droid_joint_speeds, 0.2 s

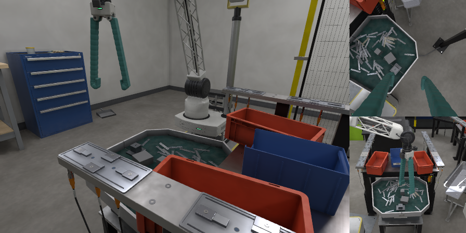R joints -1 16 93 -1 71 -32, 799 -10 333, 0 -1 -100, 54 -84 1, 103. Torso joints 180. Camera 1304 721 510, -75 -56 -36, -61 80 1

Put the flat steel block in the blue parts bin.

[-0.18, 0.06, 0.19, 0.01, -0.22, -0.50, 0.50, 0.000]
